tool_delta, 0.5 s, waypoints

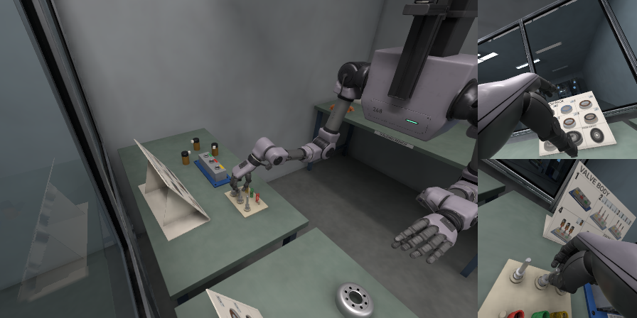R 8 700 833, -5 100 -5, -96 -6 -28, 11, tips 15 34 124, 22 61 125, 5 59 125, -11 40 66, -27 37 60. L 406 506 389, -79 58 -21, 41 75 51, 96, tips 15 12 123, 26 -105 124, 5 -106 125, -16 -106 122, -40 -102 103. Base. Camera 786, 0 54 84, 100 0 0

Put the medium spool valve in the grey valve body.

R500500500500500500489t499506501i499491500m500493500r500500500l500500500 L500500500
